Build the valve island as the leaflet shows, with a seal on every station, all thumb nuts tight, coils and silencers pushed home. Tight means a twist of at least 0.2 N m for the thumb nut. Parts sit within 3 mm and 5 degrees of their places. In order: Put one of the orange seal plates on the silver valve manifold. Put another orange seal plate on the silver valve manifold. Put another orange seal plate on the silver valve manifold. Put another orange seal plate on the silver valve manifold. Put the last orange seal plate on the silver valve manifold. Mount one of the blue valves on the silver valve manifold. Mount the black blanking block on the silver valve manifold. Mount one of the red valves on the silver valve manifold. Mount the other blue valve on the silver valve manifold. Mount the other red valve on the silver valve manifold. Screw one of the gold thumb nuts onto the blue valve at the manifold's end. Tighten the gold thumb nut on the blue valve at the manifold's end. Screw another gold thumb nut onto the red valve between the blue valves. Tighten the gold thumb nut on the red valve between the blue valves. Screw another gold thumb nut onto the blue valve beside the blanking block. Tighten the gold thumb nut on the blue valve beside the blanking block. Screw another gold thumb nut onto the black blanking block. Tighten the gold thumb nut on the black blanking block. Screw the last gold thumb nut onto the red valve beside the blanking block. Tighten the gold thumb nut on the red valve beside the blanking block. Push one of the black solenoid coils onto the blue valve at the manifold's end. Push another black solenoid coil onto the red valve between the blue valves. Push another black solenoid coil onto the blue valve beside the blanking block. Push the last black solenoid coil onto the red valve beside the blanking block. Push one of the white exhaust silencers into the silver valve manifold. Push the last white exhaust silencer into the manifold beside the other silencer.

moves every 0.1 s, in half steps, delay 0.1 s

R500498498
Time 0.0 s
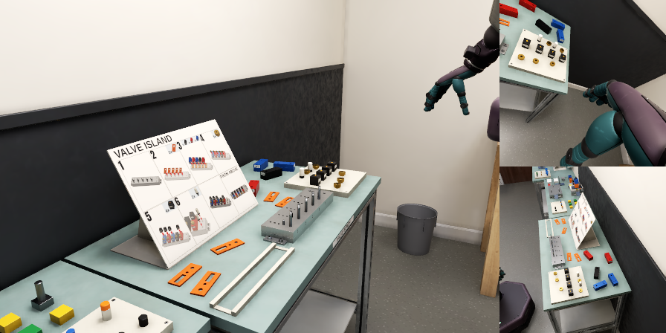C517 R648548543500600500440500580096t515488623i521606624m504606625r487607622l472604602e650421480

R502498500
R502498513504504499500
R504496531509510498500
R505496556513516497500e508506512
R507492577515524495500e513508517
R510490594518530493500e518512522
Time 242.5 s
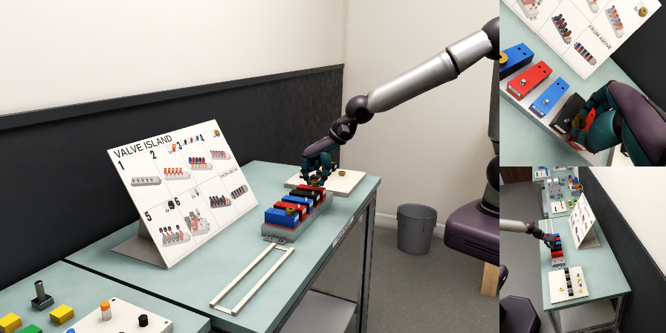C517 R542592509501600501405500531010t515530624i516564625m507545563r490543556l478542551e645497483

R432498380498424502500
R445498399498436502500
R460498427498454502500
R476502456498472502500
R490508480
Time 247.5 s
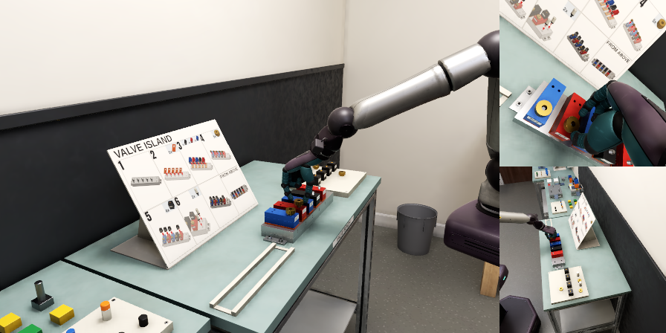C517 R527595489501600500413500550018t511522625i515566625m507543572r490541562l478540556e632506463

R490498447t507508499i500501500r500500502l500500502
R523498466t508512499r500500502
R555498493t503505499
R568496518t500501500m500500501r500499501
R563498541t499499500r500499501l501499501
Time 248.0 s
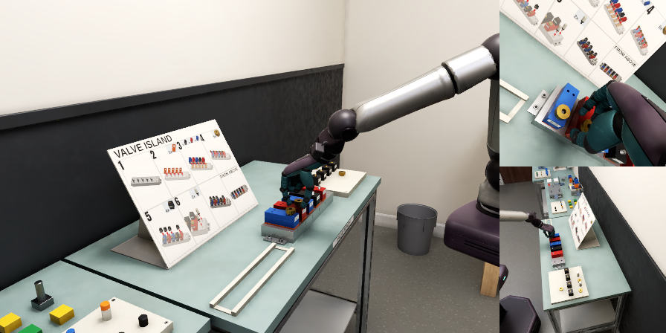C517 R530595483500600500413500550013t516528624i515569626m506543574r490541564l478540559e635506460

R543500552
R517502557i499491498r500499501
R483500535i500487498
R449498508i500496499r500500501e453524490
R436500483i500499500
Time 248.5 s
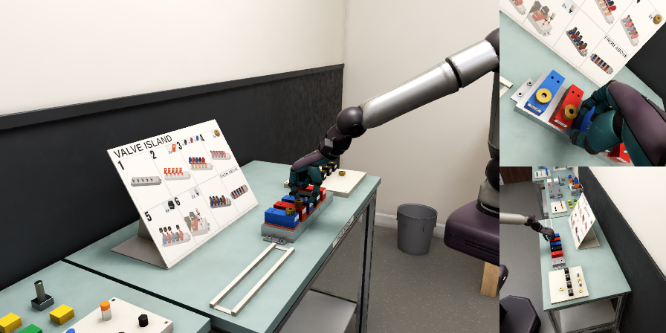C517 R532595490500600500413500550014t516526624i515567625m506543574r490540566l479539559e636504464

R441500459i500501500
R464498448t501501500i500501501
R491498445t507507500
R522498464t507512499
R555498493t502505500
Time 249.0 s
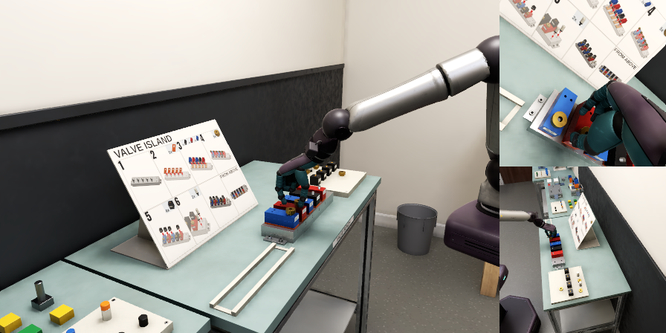C517 R525596482500600500413500550015t515525624i515568626m506543574r490540566l479539560e631508458

R567496520t500501500
R563498541t499499500
R543500552
R517502557i499491498
R483500533i500487498
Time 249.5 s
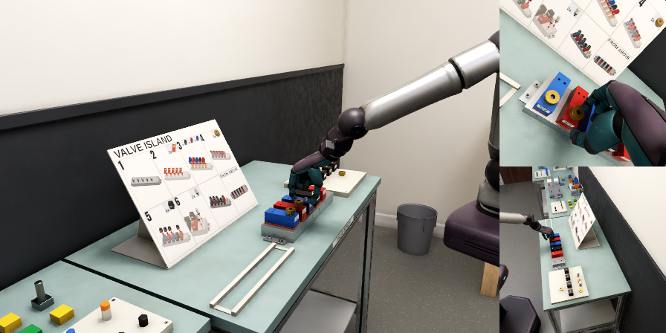C517 R534595488500600500413500550017t515526624i515573626m506543574r490540566l479539560e637504461

R447498508i500496499
R436500483i500499500
R441500459i500501500
R463498450
R490498447t507508500
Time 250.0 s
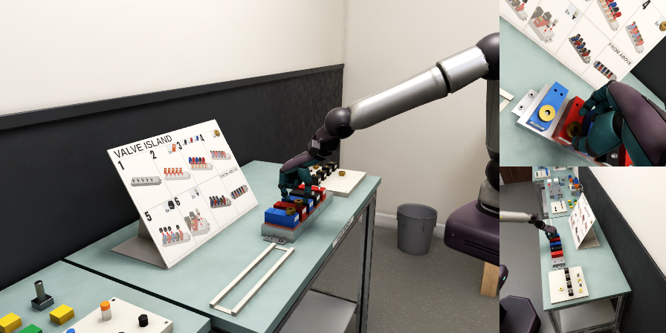C517 R525595488501600500413501550023t508517625i515567625m506543574r490540566l479539560e631507462

R522498464t507512499
R555498493t502505499
R568498518t500501500
R565498542t499499500
R543500552t499498500
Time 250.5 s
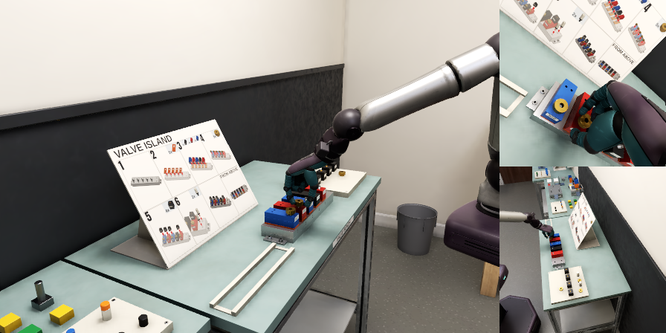C517 R530595483499600500413499549015t516527624i516572626m506543574r490540566l479539560e635506459

R517502557t499499500i499491499
R483500535i500487498
R449498508i500495499
R437500481i500499500
R441500459i500502501
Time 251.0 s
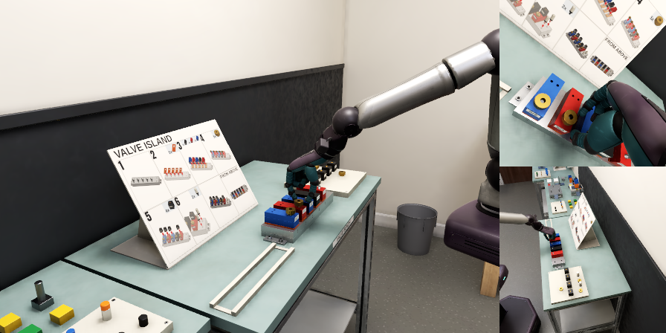C517 R530595490500600500413500550014t515526624i515566625m506543574r490540566l479539560e635505463

R463498450
R490498447t508507500
R521498466t508512499
R555498491t502505500
R568496518t500501500
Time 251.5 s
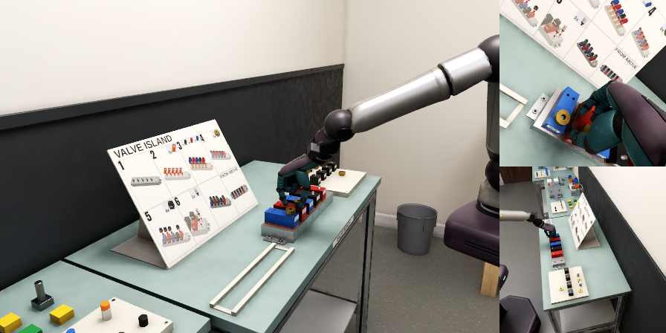C517 R526595482500600500413500550014t516527624i515568626m506543574r490540566l479539560e631508459

R565498542t499499500
R543500552
R517502557t499499500i499491498
R483500535i499487498e473510505
R447498508
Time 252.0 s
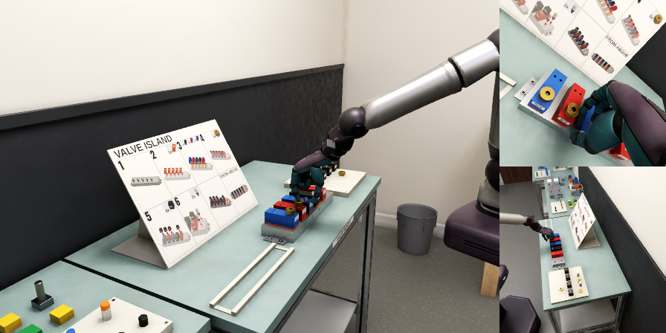C517 R534595490500600500413500550015t515526624i515569625m506543574r490540566l479539560e638503463

R436500483i500499500
R441500459i500501500
R463498450
R490498447t507508499
R522498464t507512499
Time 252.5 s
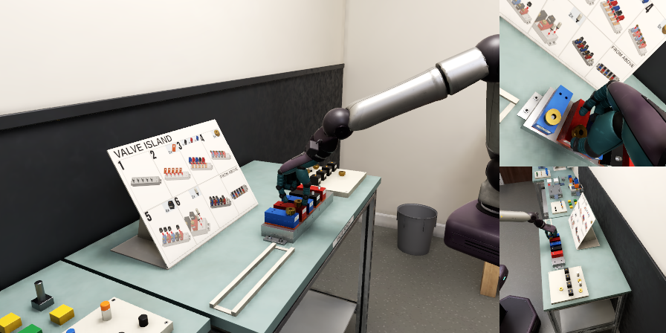C517 R524595485500600500413500550021t512519625i515567625m506543574r490540566l479539560e630508460

R555498493t502505499
R568498518t500501500
R563498539t499499500
R543500552
R519502559i499491499
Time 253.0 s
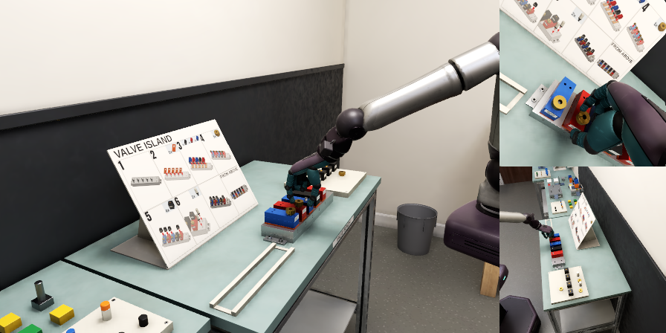C517 R532595485499600500413499549019t516527624i515578626m506543574r490540566l479539560e636505460

R485500536i500487499
R449498508i500496500
R436500483i500499500
R441500459i500501500
R456498454t501501500i500501500
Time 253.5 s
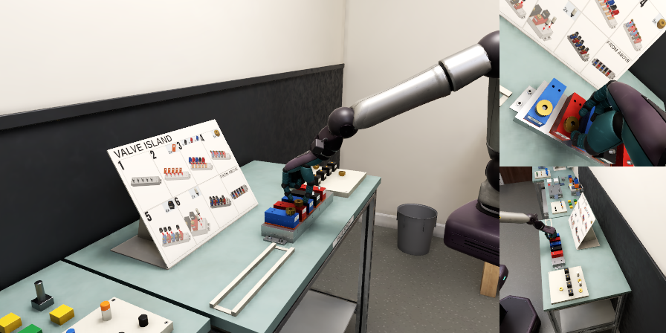C517 R527595489501600500413500550018t511522624i515567625m506543574r490540566l479539560e632506463

R471498460t507507500
Rt508512499
Rt503507500
Rt500501500
R502498500
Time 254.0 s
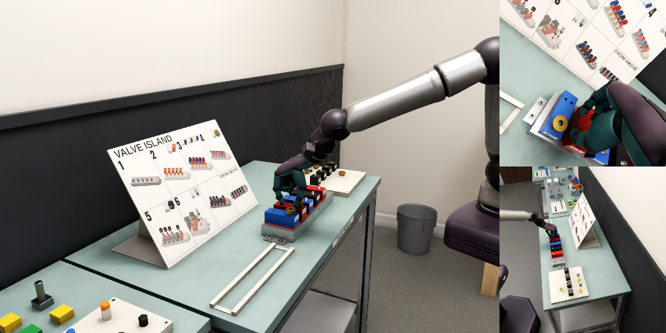C517 R522595484500600500413500550013t517528624i515568625m506543574r490540566l479539560e629509459

hold
Rt499499500
hold
R502498502
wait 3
R517498489
R532498482
R553498490
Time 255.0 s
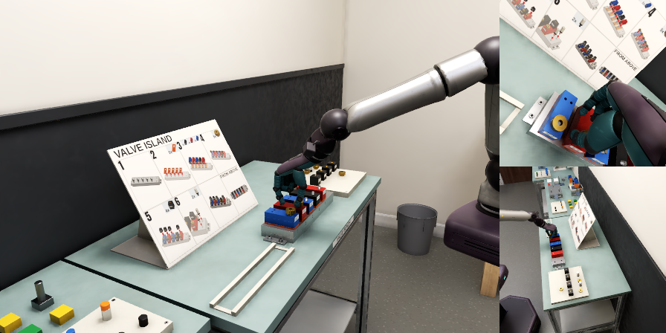C517 R523595483500600500413500550014t515526624i515568625m506543574r490540566l479539560e629509459

R567500510
R567498534
R553500550
R527502557
R497500546i500487498
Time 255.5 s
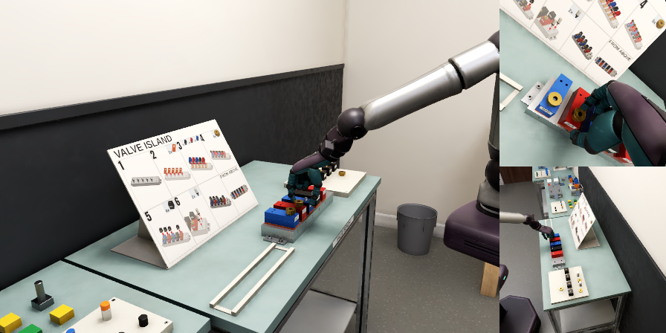C517 R534595488500600500413500550017t515526624i515572626m506543574r490540566l479539560e638504463

R460498518
R438500494i500499500
R437500467
R451500451
R478498447
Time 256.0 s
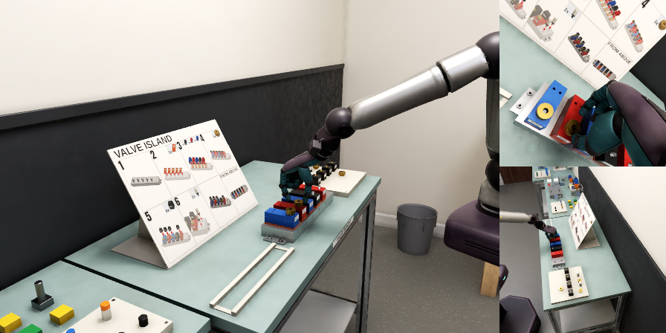C517 R525595488501600500413501550024t507516625i515568625m506543574r490540566l479539560e630507462

R508498453t509512499
R542498482t505510499e536488483
R566496507t501502500
R567498532t499499500
R553498550
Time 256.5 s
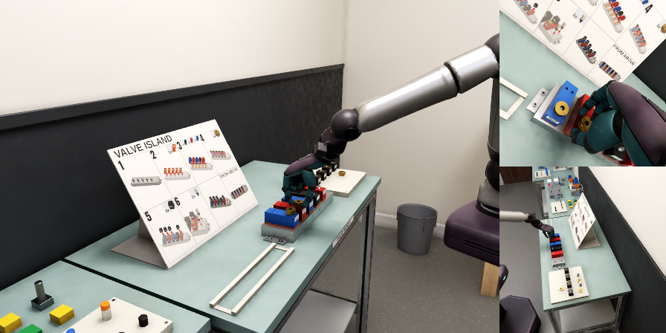C517 R530595483499600500413499549016t516527624i516573626m506543574r490540566l479539560e636505459

R527502557
R499500547i499488498
R460500516i500493499
R438500494i500499500
R437500469
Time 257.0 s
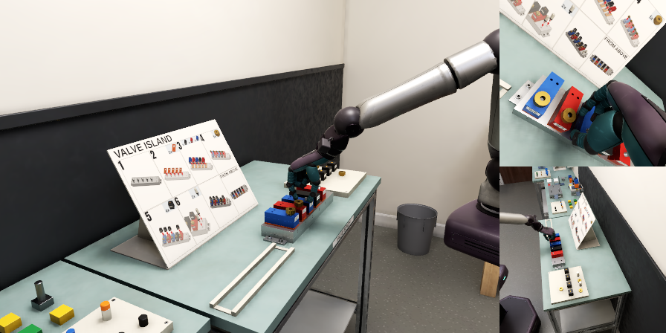C517 R529595490500600500413500550014t515526624i515567625m506543574r490540566l479539560e633506462

R452498454
R480498447t505505500
R508498453t510512500
R543498480t506511499
R566496507t501503500
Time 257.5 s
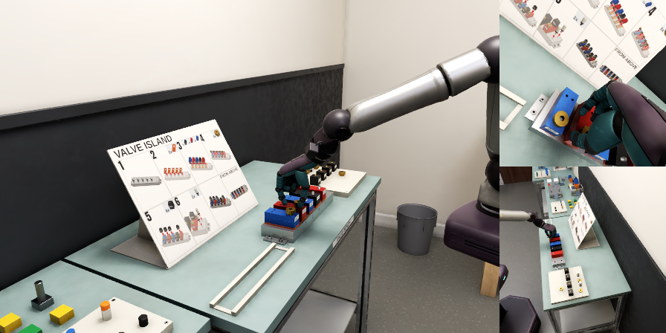C517 R525596482500600500413500550015t516526625i515568625m506543574r490540566l479539560e630508459

R567498534t499499500
R553500550
R527502557
R497502544i499488498
R460500516i500494499
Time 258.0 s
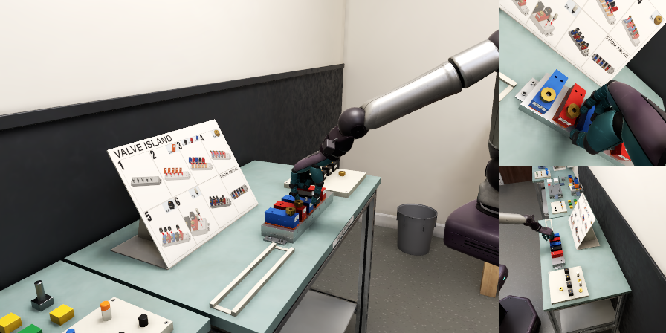C517 R534595490500600500413500550015t516526624i515569625m506543574r490540566l479539560e637504463

R438500494i500499500
R439500469
R452498454
R478498447
R508498453t508512499
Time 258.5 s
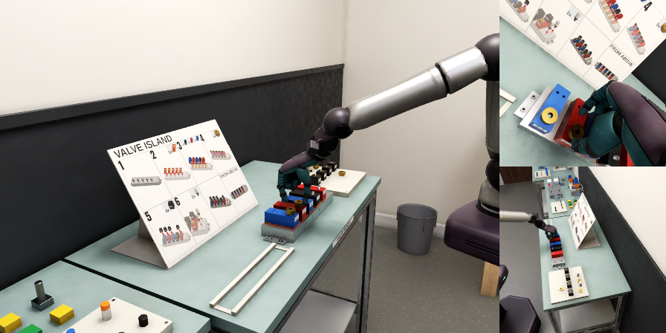C517 R525595486501600500413501550024t510516625i515568625m506543574r490540566l479539560e630507461

R542498482t504509499
R566496507t501502500
R567498534
R554500548t499498500
R527504557t499499500
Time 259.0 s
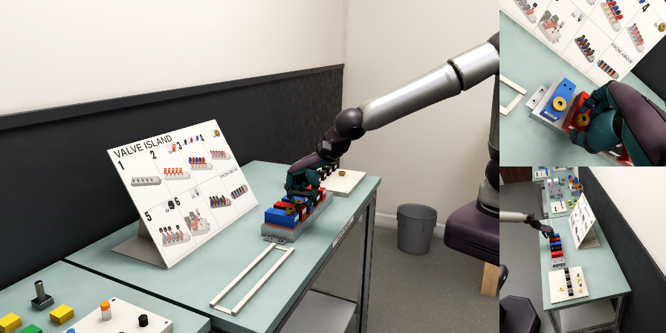C517 R532595485499600500413499549018t516526624i515577627m506543574r490540566l479539560e637504461

R499504545i499489498
R460500518i500493499
R438498494i500499500
R437500467e451534472
R453498452
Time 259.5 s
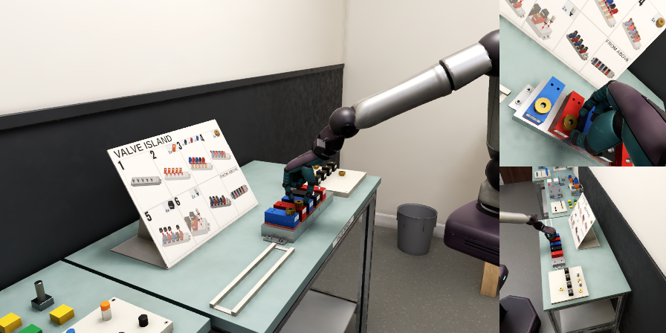C517 R528595490500600500413500550016t513524625i515567625m506543574r490540566l479539560e633505463

R481498445
R508500453t510511500
R542500482t506510499
R566498507t501503500
R567498534t499500500
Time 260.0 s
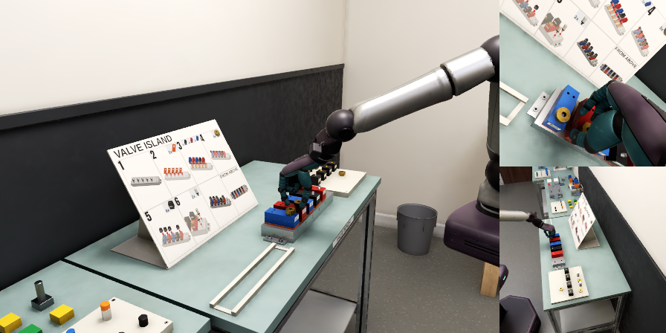C517 R528595482500600500413500550013t517528624i515568625m506543574r490540566l479539560e634507459

R553498550t498498500
R527502557
R499506547i499490499
R460502518i500494499
R438500494i500499500
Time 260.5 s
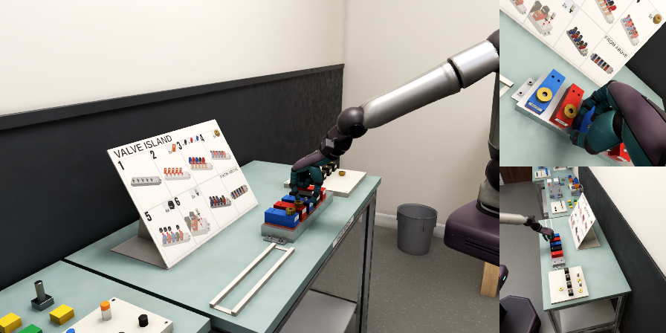C517 R532595491500600500413500550014t515526624i515567625m506543574r490540566l479539560e635504463

R437498467
R453498452
R481498445t505505500
R508500453t510511500
R543500480t507510499
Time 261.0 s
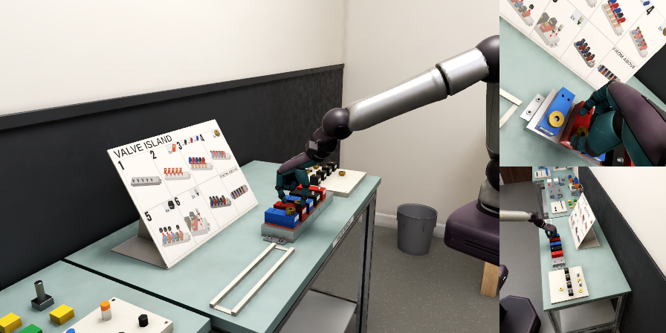C517 R524596483500600500413500550016t515524625i515568626m506543574r490540566l479539560e630508459

R566496507t501502500
R567496534
R553500550
R527504557t499499500
R497508546i499495499
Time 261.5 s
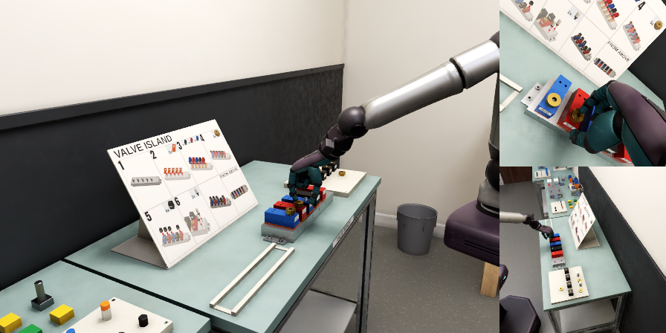C517 R533594487499600500413499550016t516526625i516571626m506543574r490540566l479539560e637504461

R459506520i499497499
R438500496i500499500
R439500467
R453498452i500501500
R479498445
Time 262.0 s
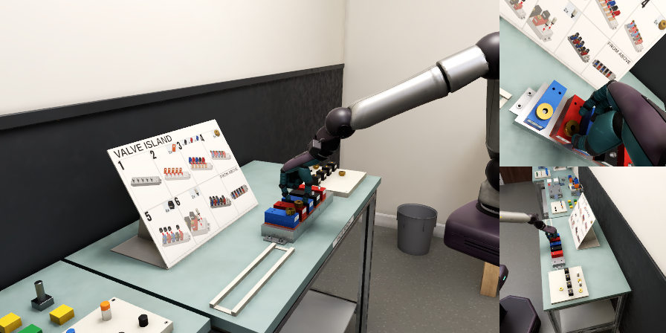C517 R526595489501600500413501550022t508519625i515568626m506543574r490540566l479539560e631507462

R508500453t509511499
R542500482t506510499
R566496507t501502500
R567496534t499499500
R554498548
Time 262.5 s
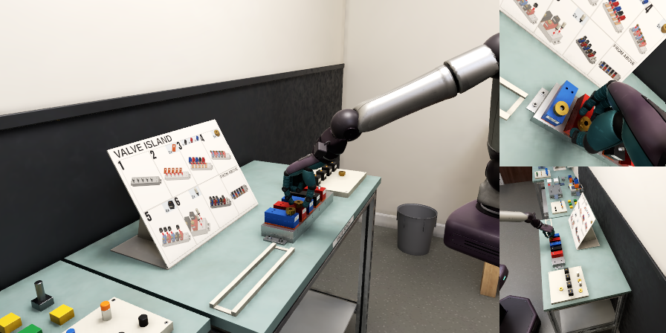C517 R530595483500600500413500550014t517527624i515569625m506543574r490540566l479539560e634506459

R526504554i500496500e505492517
R501508547
R485504532i500496500
Ri500499499
hold
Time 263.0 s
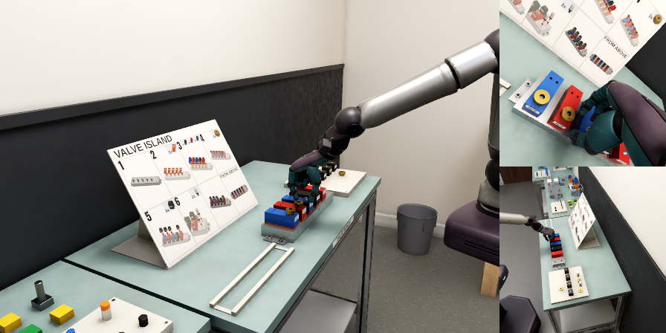C517 R532595491500600500413500550014t515526624i515567626m506543574r490540566l479539560e636504463

Ri500501500
hold
hold
R490502480500484500500t500498500i500501500
R479506461500468500500
R479506461500454500500
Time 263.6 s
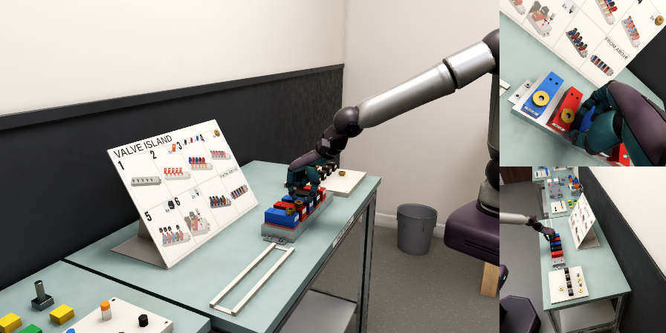C517 R531596490500600500412500547016t515525624i516568625m506543574r490540566l479539560e635504463

R488504477500448500500i499501500
R498502491500448500500
R502498498500446502500
R502498500500446502500
R502496500500448502500
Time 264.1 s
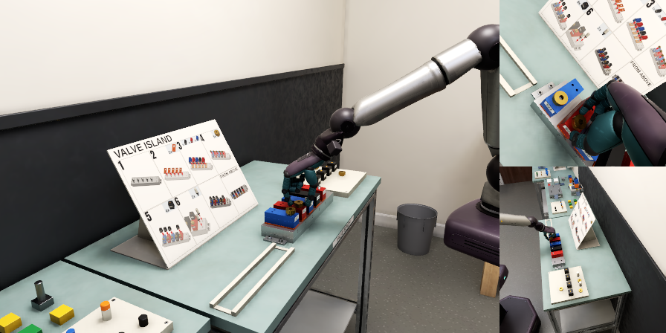C517 R529597486501600501401501514017t515524624i515569625m506543574r490540566l479539560e633502475

R502496500500462502500
R502496500
hold
Rt500504500i500495500
hold
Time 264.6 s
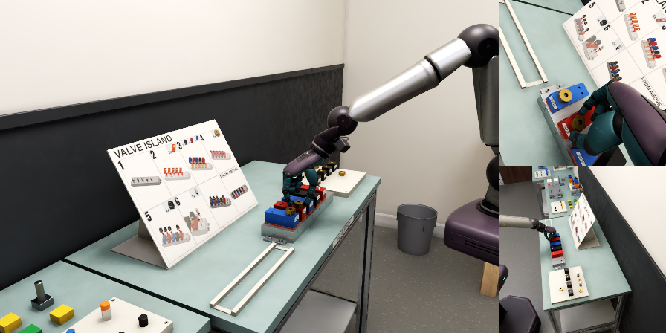C517 R529596486500600501400500493016t515525624i515569625m506543574r490540566l479539560e633502486

R502500500t500504500i500495500
Rt499504500i500495500
Rt499500500i500498500
Rt501518495i503481494m500500498r500500498l500500499
Rt504535485i507466483m500500497r500500497l500500497
Rt506545475i509457472m500500497l501500497
Ri509458473m500500497r500500497
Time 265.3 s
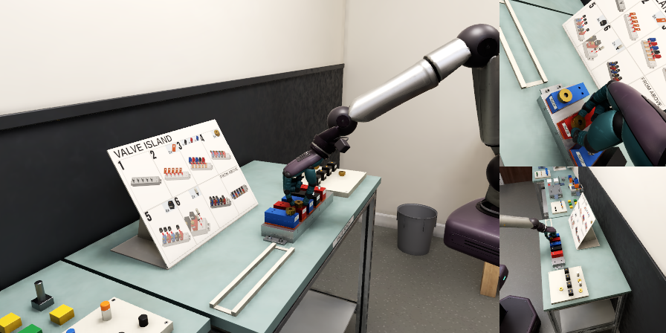C517 R529597486500600500400500493008t516529624i515563625m506543572r490540564l479539558e633502486

R502498500500504500500t506545475i510457473m500500497r500500497l501501497
R502498500500508500500m500500497
R500498500500512500500t506543476m500500497r500500497
R500498500500518500500m500500497r500500497l500500498
R500498500500526500500
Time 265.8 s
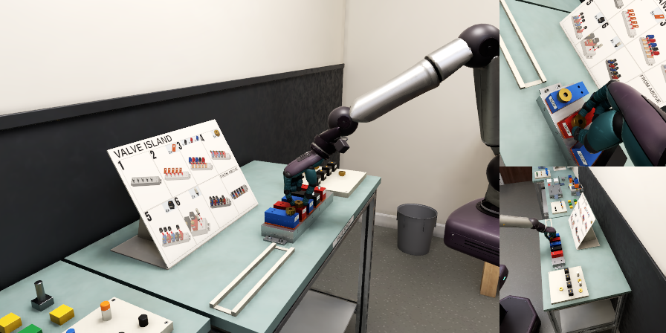C517 R529597487500600500400500499007t515531624i515563625m506543567r490540560l479540554e633502483

R502498500500534500500m500500497r500501497l500500498
R502498500500540500500
R502498500500542500500
R500498500500532500500m500501498r499501499l500501499
hold
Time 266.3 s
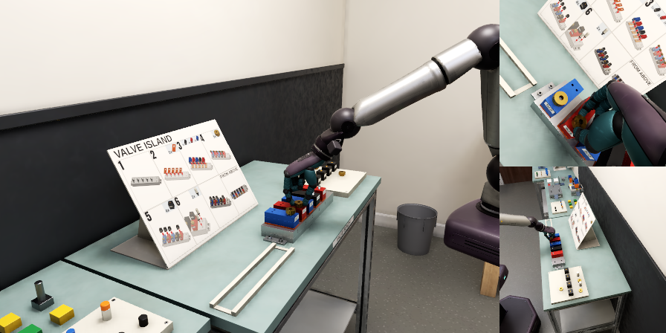C517 R529597486500600500402501521007t512532623i516563625m506543564r490541557l479540552e634502475

R502498502
Rt512543476m500501500r500502499l500501499
hold
hold
R502498502500516500500
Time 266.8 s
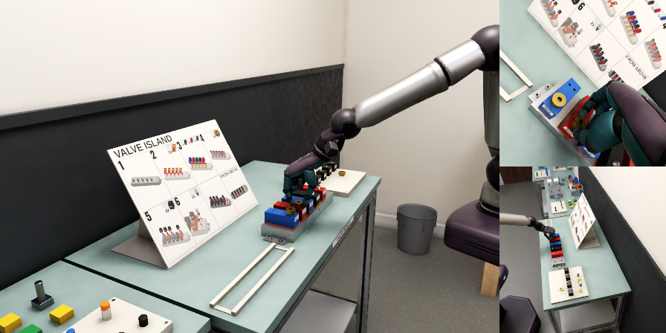C517 R529597486500600500404500526008t513531623i516563625m506545563r490543556l478542551e634503472

R502498500500532500500
R500498500502544500500
R502498500502550500500
R502498500502552500500e490534418
R502498500500552500500
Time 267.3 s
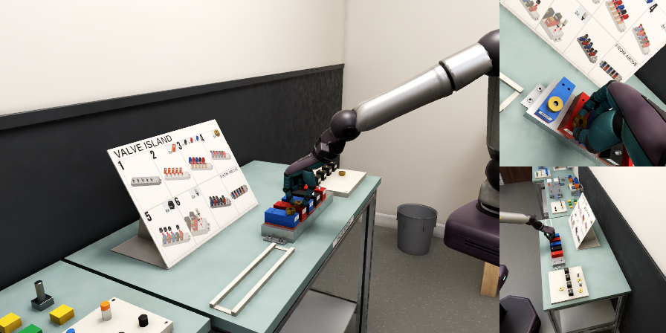C517 R529597486500600500412500547008t513531623i516563625m506545563r490543556l478542550e633505464

R502498500500552500500
R502498502500552500500
R502498502502552500500t513543475
R502498502502554500500
R502498502502554500500
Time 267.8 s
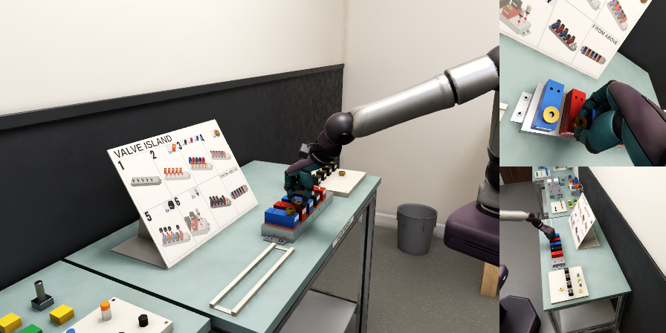C517 R529597486500600500434500575008t512532623i516563625m506545563r490543556l478542550e631512450

R502498500500552500500
R502498500500542500500
R502498500500532500500
R502498502500524500500
R504498503500520500500t516543475i509456474
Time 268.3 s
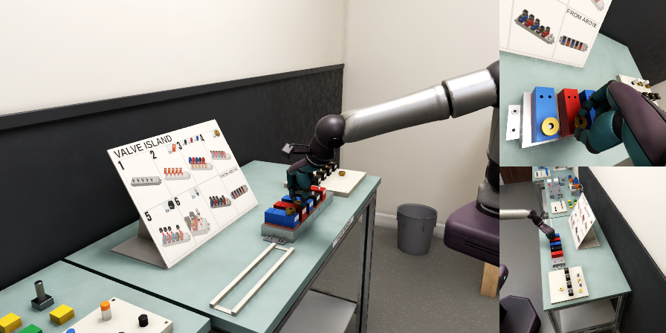C517 R529597486500600500459500591007t510532623i516563625m506545563r490543556l478542550e626519443

R504498503500518500500
R502498500500500500500
hold
Rt517543474i509457474
hold
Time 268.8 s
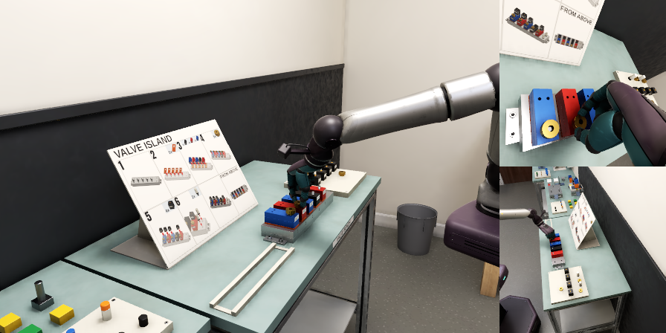C517 R529597486500600500462499593007t510532623i516563625m506545563r490543556l478542550e625521442

hold
Rt517543476i509457475
Rt509522492i503478492
Rt500499500i500501500
Rt500498500i500503500
R502498500t500496500i499505500
Rt502492500i499507500m500499503r500498502l500499502
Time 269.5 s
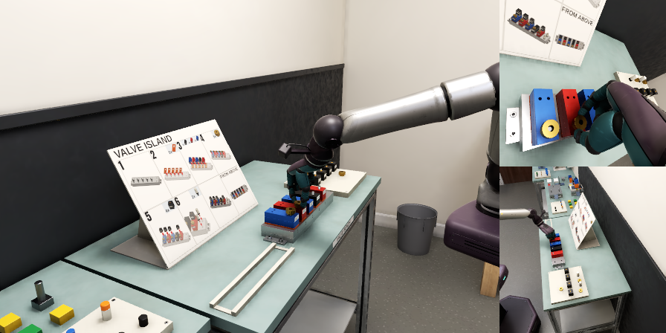C517 R529597486500600500462500592011t510529623i516566625m506545563r490543556l478542550e625520442

Rt504492500i499507500m500500506r500499504l500499503
Rt504495501i500502500m500500506r500498507l501498506
Rt503499501i500499500m500500506l501499504
Rm500499505r500500504
R502498500m500499504r500500502l500500502
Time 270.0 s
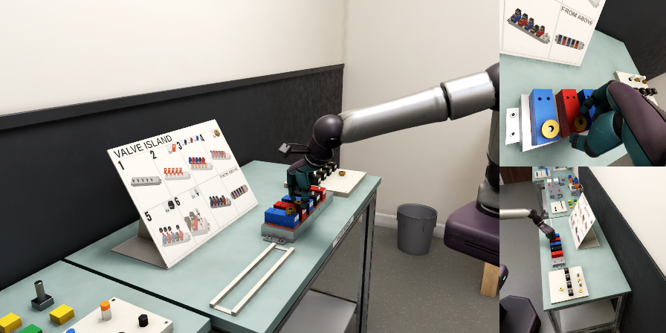C517 R528597486500600500462500593021t514522624i516571625m506544570r490541562l479540556e625521442

R502496500i499500500r500500502
Rm500500502r500500502l500500502
Rm500500501r500500502l500500502
Rr500499501
Rr500499501
Rl501499501
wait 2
